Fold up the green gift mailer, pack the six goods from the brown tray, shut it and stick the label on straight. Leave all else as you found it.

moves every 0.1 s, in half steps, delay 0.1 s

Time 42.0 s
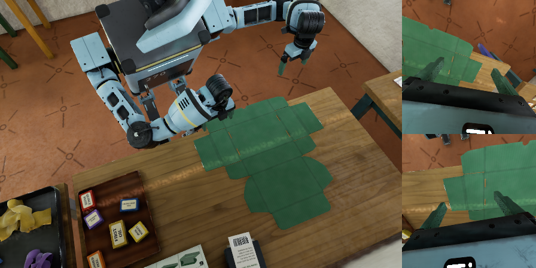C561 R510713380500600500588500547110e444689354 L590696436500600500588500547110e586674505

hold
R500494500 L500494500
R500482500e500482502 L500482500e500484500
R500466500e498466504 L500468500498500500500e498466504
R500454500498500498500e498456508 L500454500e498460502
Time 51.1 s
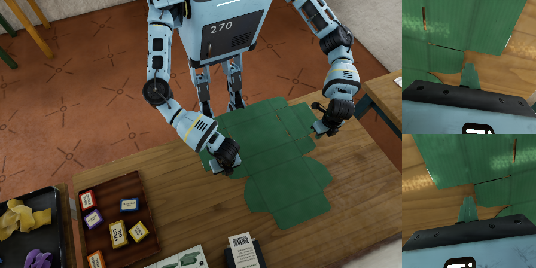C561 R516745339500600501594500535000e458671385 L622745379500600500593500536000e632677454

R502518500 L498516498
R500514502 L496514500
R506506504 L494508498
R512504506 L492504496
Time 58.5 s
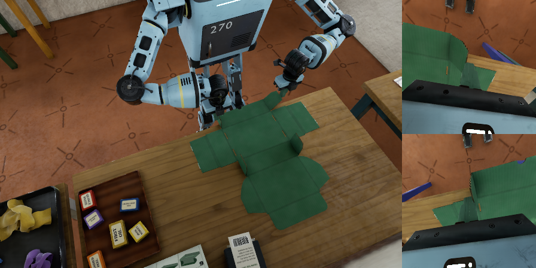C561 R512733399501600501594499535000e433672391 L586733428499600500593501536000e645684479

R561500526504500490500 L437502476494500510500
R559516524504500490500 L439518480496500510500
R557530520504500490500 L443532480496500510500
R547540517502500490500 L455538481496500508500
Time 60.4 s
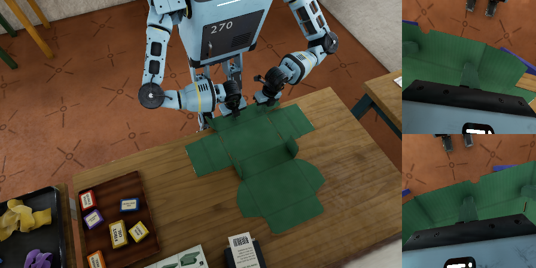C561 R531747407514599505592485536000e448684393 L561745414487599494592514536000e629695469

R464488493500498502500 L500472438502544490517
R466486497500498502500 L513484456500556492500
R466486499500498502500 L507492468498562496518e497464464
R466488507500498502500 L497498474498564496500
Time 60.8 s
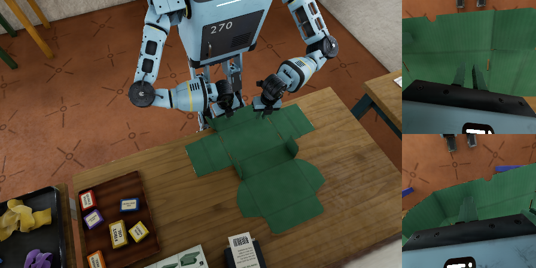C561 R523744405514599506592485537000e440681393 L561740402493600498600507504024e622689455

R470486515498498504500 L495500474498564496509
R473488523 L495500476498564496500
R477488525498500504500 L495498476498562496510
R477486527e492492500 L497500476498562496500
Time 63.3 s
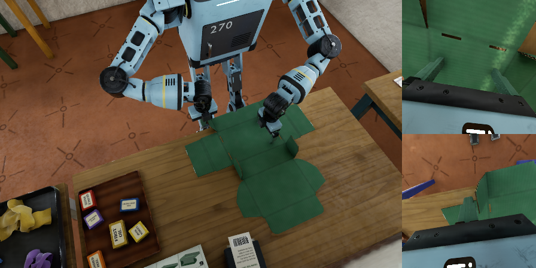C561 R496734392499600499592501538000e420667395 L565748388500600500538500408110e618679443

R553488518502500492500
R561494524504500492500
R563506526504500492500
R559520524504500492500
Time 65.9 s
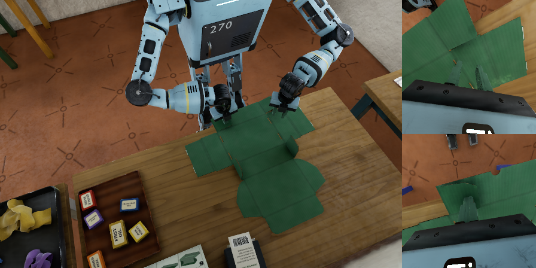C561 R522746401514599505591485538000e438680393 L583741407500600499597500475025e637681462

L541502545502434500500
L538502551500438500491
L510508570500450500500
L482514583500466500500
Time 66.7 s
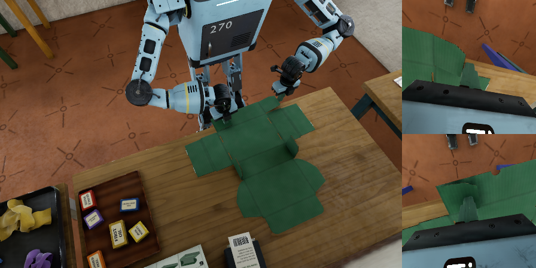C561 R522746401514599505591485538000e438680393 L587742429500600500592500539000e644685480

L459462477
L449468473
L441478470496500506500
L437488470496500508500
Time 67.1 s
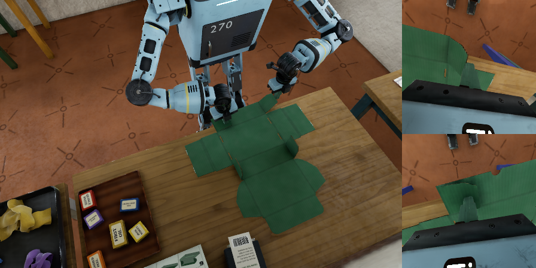C561 R522746401514599505591485538000e438680393 L580733426501600501592499539000e640685472

L439494472496500510500
L439506474494500510500
L441520474494500508500
L447532476496500508500
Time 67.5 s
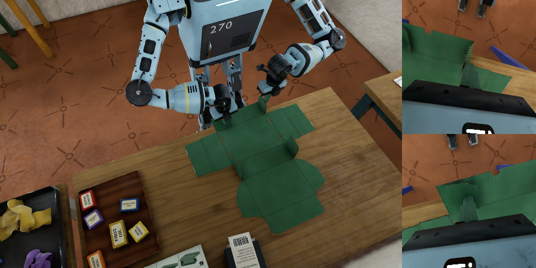C561 R522746401514599505591485538000e438680393 L566732420494600498592506539000e632689464

L457542479496500510500e474516493
L468546485496500510500
L480542491
L488538494498500504500
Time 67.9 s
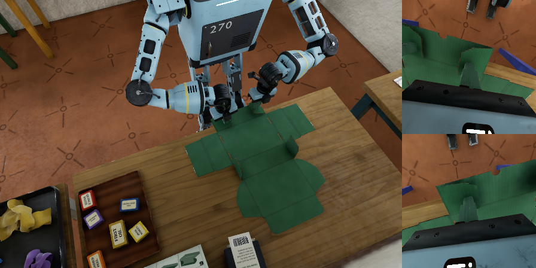C561 R522746401514599505591485538000e438680393 L556741416488599495591513539000e626693462

L494530496
L498524498
hold
L498514498
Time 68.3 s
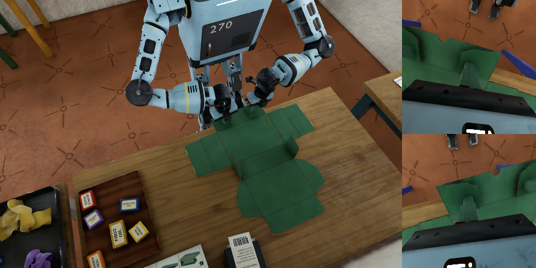C561 R522746401514599505591485538000e438680393 L554746415486599494591515539000e624696464

hold
hold
hold
R496504506500500502500 L523484467504506496500
R490494512 L542458439504514490514
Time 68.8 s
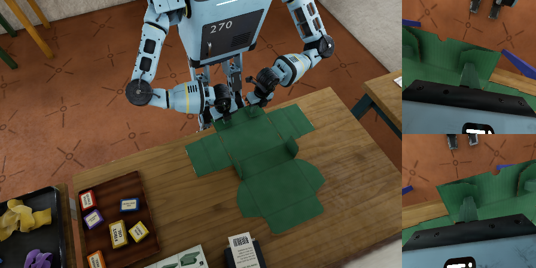C561 R522746402514599505591485538000e438680393 L554746415487599495591514538000e624696463

R486486516500500502500 L536456437502532490511
R485480518498500502500 L515478458500552492512
R483482523498500504500 L503492468498560494500
R483488521 L499498474498560496514
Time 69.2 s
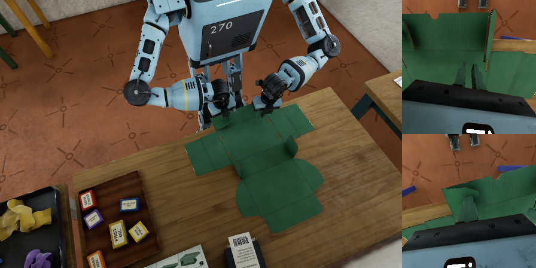C561 R519743405512599504592487538000e436679394 L561739403493600498599507510014e624688454

R485490520500500502500 L497500474500560496500
R483490523500500504500 L497502474500562496509e487472470
R481490525 L495500476498562496500e489474472
R481490523498500504500 L495500476498560496510e487478476
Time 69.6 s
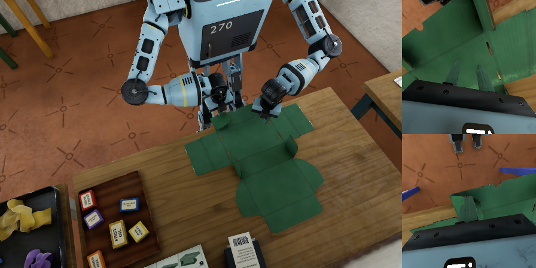C561 R515740410510599503592490538000e434679394 L560739397495600500593504464037e621682448

R479492521498500504500 L495502476500560496500
R476492517498500504500 L495502474498562496517
R470494511498500506500e488490498 L495506476498562498500
R468496505498500508500e486486498 L497508478498558498526
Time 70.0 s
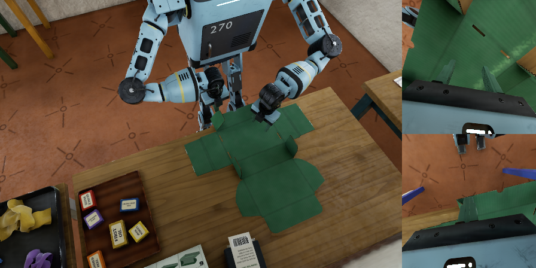C561 R510738414507600502592493538000e432678395 L559739392498600500567501426064e618678443

R468496499498500508500 L499516482500546496500
R470496497498500508500 L498520486500534498532
R474502491498500506500 L498528494500520500500
R482506487498500504500 L500526498498508500500
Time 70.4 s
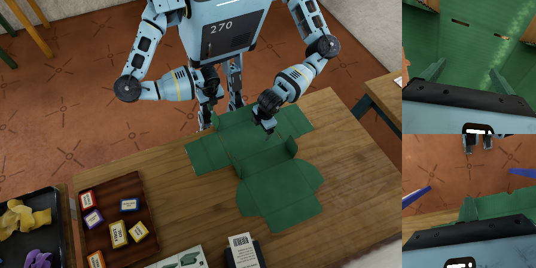C561 R503737414501600500592499538000e428675395 L559743388500600500541500409108e614676440

R490506490 L500516500
R498502496500500502500
L500502500500500500500
L500502500
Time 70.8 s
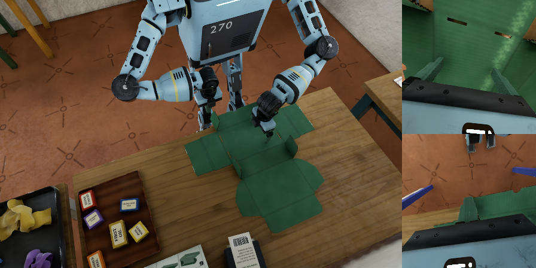C561 R501738412500600499592501538000e426674395 L559745388500600499539499408110e613677440

hold
hold
R498502502
hold
hold
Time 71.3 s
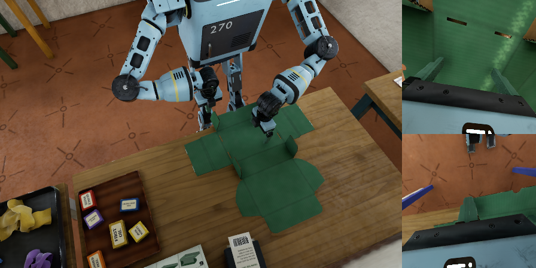C561 R501738412499600499592501538000e427675395 L559745388500600500539500408110e613677440

hold
R506502502 L496510504500502500500
R514504504 L494522508502504500500
R514504496 L496528508
R510500486 L500528502
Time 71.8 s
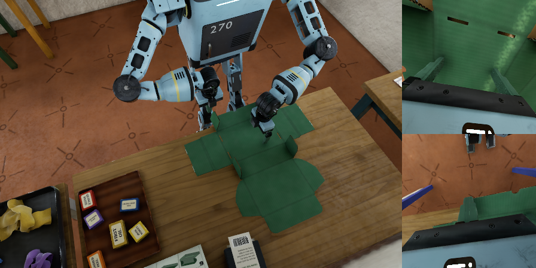C561 R503738412500600499592501538000e428675395 L558748389500600500537500407110e613679441

R507492482 L500528502
R507484480
R509476474
R511472470
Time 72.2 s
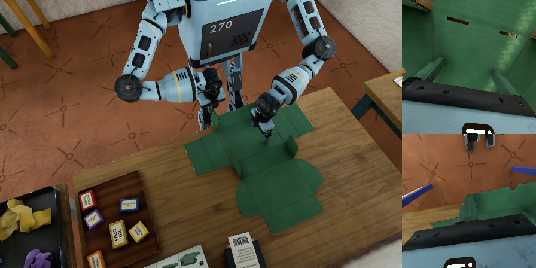C561 R504736410499600500592501538000e430674394 L558748389500600500537500407110e612679441

R515470464500502498500
R521472455
R522476447
R524482445
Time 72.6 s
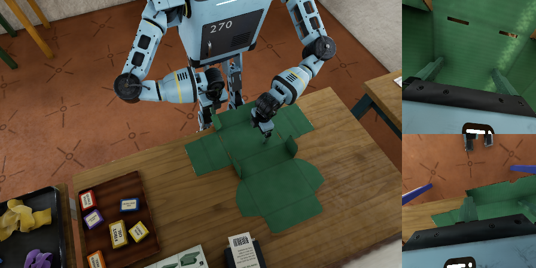C561 R507730404500600501593500538000e431671392 L558748388500600500537500407110e612679441

R522490445e520484485
R522498445
R521506449
R519514453 L500528502
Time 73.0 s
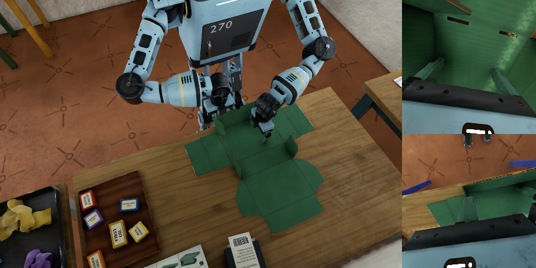C561 R512727394500600500593500538000e435668389 L558748388500600500537500407110e612679441

R515518458
R513522462
R511524468
R507524476
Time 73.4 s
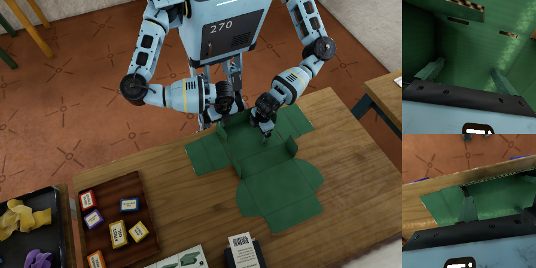C561 R516729385500600500593500537000e438669388 L558748388500600500537500407110e612679441

R502524486
R500526496
hold
hold
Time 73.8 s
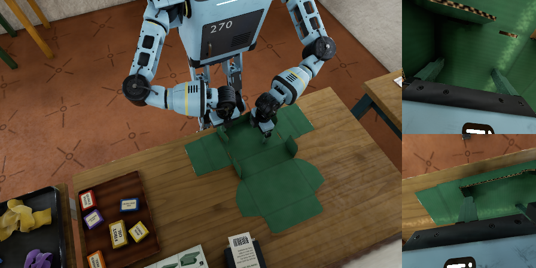C561 R517730382500600499593500537000e440669388 L558748388500600500537500407110e612679441

hold
R501490482496500498500
R505458462492500496500
R514446432484500492500
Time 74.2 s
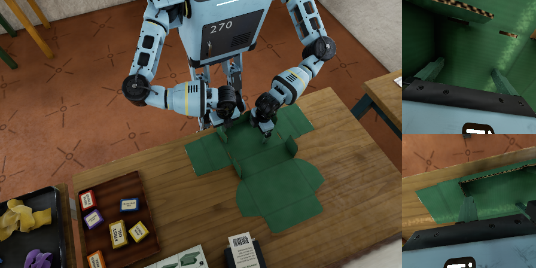C561 R517728380501600498593500537000e440669387 L558748388500600500537500407110e612679441

R521462413480500493500e508470490
R529480403480500493500e520478489
R533494403482500493500e528492491
R537504403484500492500e534498491
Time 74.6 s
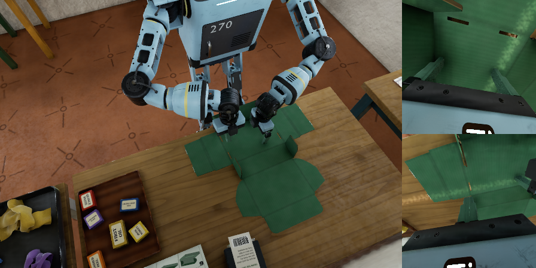C561 R522720362506598484593500537000e442663385 L558748388500600500537500407110e612679441

R539506403484500492500
R537506403484500492500
R535508405484500494500
R533522413484500494500
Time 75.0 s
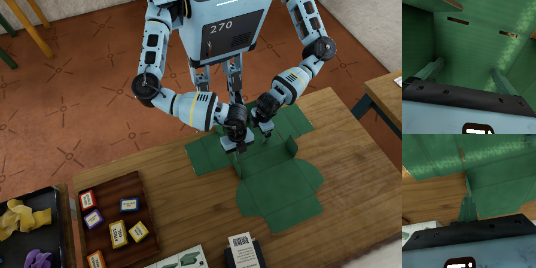C561 R530721341511595473593500537000e451663383 L558748388500600500537500407110e612679441

R530542425486500494500
R519570451
R505584480e524530509
R496562502
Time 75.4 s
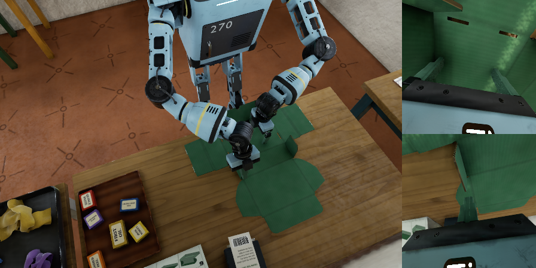C561 R535732328514593466593500537000e461667384 L558748388500600500537500407110e612679441

R492528516
R491500520
R491488522
R491484526
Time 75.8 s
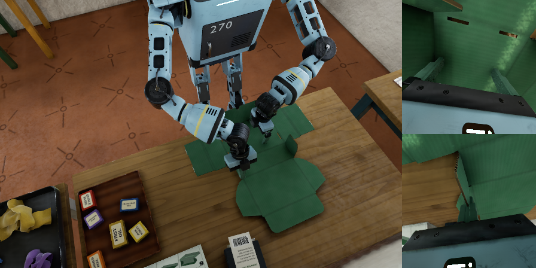C561 R534735331514592464593500537000e459670385 L558748388500600500537500407110e612679441

R489480528
R487478534
R485478538
R481484547
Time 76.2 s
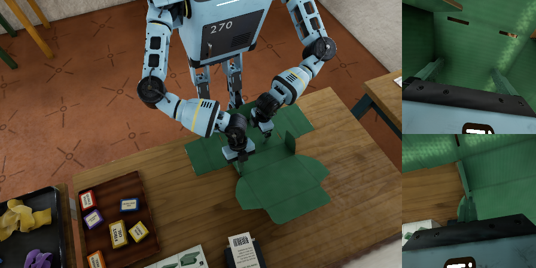C561 R532729337514592464593500537000e453668384 L558748389500600500537500407110e612679441

R480490553506500502500 L502528502500498500500
R480500553510500504500
R481508551514500506500e484494500
R483514549514500506500
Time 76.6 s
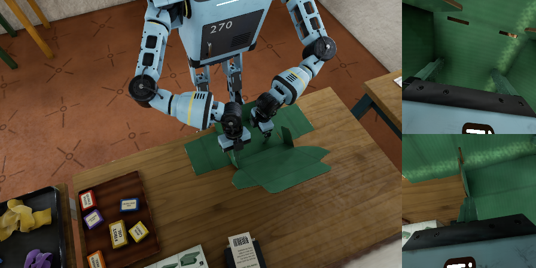C561 R528726347514593466593500537000e447667385 L558748389500600500537500407110e612679441

R483516543512500506500
R483522541512500506500
R485524534512500506500
R489526526510500504500
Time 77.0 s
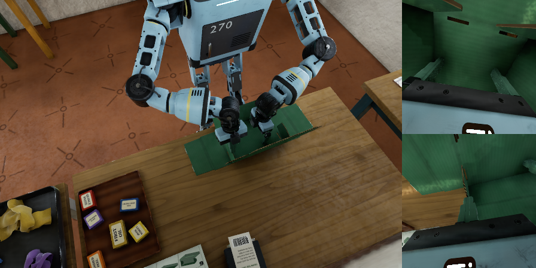C561 R525727356511596473593500537000e444667385 L558748389500600500537500407110e612679441

R491526518508500504500
R494528510
R498528502
hold
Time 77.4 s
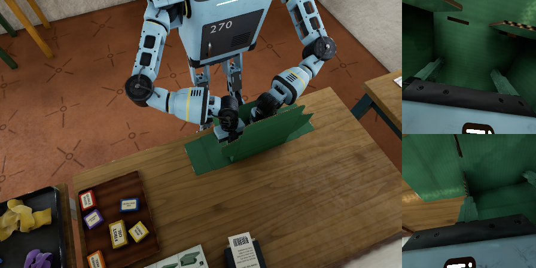C561 R524730360509597477593500537000e443668386 L558748389500600500537500407110e612679441

hold
R498520494 L500518502500500500500
L500502504
L502462504
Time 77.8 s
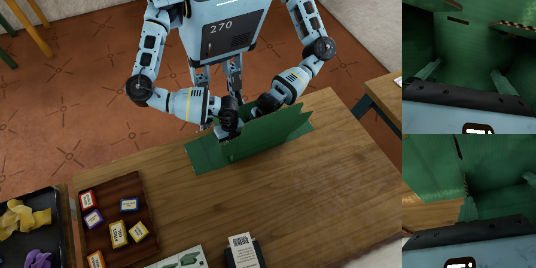C561 R524730361509597478593500538000e443668386 L557748389500600500537500407110e612679441

L504418500500502500500e522456489
L506394498
L512400508
R496520498 L537428531
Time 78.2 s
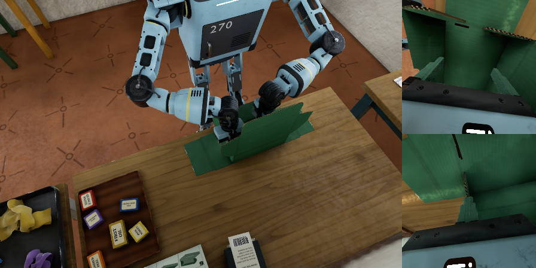C561 R524730360509597478593500538000e443668386 L558730390500600499536500407110e617672439

L561456550
L572488558
L565508550
L543518517
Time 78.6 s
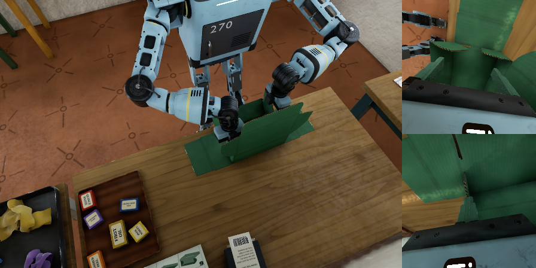C561 R524730360510597477593500538000e443668386 L571722400500600499536499407110e630667446

L521520481
L515518464
L515514462502500500482
L511518474
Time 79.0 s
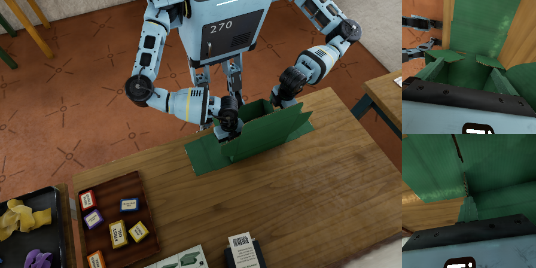C561 R524730360510597477593500538000e443668386 L577725397499600500536500407108e634668450

L504518488498500498477
L500516496
L500514498500498500484
L500518500
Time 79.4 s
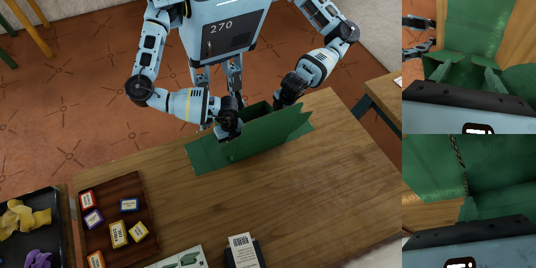C561 R524730360510597477593500538000e443668386 L578727395500600500536500407070e632668449

L500516498498500500477
L498520498
L500524498
L500528500e498506500
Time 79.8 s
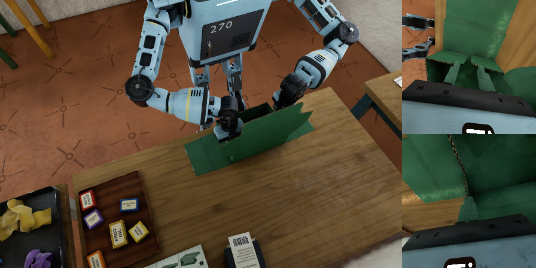C561 R524730360510597477593500538000e443668386 L578729394500600500536500407040e632670449

L498534504
L496532506
hold
hold
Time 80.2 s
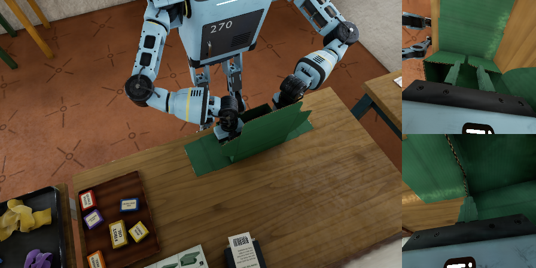C561 R524730360510597477593500538000e443668386 L578731394500600498536499407039e632670449

R496514498 L498528506
R490504498502500502500 L500532506
R462478499510502506500
R428456496520502509500 L500532506
R402464493524502509500
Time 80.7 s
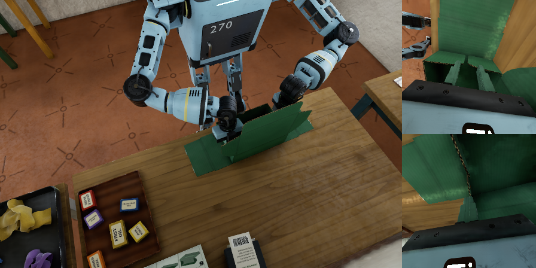C561 R520728361508598480593500537000e441667386 L578731394500600498536498407039e632670449

R384492493526500509500e427472520
R376506494520500507500e421474528
R380508494512500506500
R384522495508500504500
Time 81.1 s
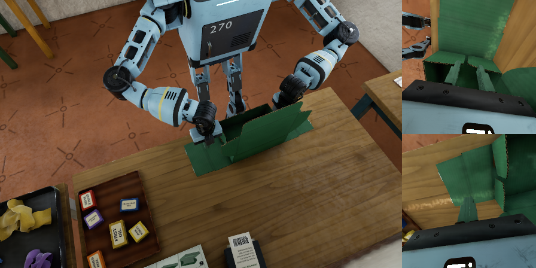C561 R496724359502600496593500537000e424661391 L578731394500600498536498407039e632670449

R398540495
R440576496
R480598497
R500570498
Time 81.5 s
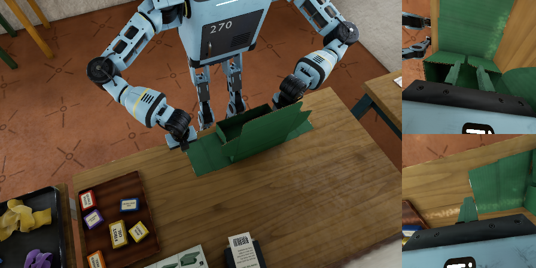C561 R475734359500600500593500536000e412660399 L578731394500600498536498407039e632670449

R500526498
hold
R502502498
R502504496
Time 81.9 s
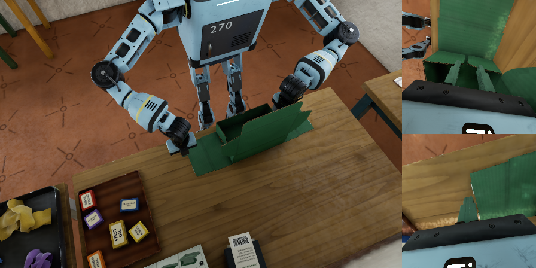C561 R474742359500600500593500537000e413664399 L578731394500600498536498407039e632670449

R504518488500498500500
R505532482500494500500
R504532488
R504524496e508504496
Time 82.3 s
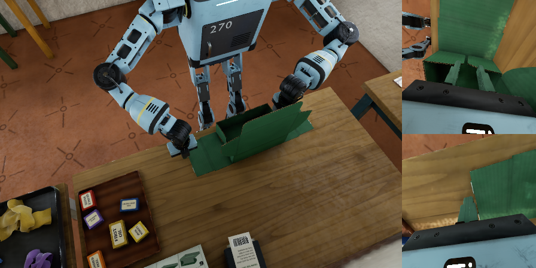C561 R475746357500600500592500538000e415666398 L578731394500600498536498407039e632670449

R508514500
R510506502
R514504504
R516504506
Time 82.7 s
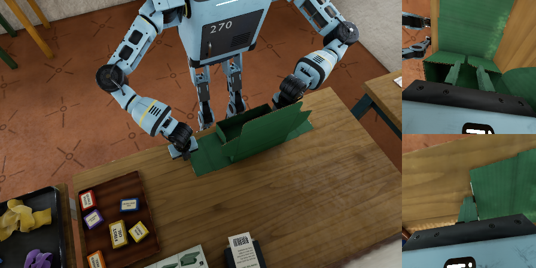C561 R476749357500600500592501539000e417666398 L578731394500600498536498407039e632670449

R512502504
R510500504
R510496504
R510492502
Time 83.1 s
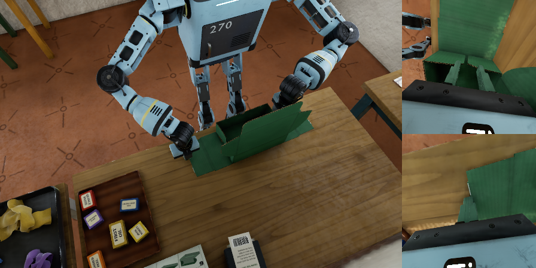C561 R477749357499600499592501539000e417667397 L578731394500600498536498407039e632670449

R510490502
R510486502
R512478504
R516470504
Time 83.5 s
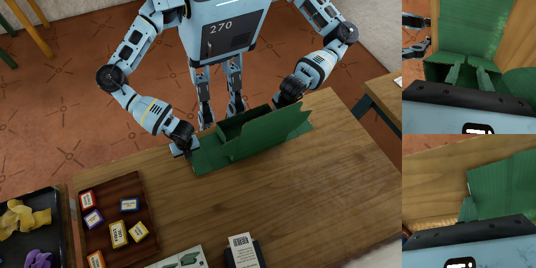C561 R477746358499600499592501539000e417666397 L578731394500600498536498407039e632670449

R522464507
R528464509
R534468513
R540474515
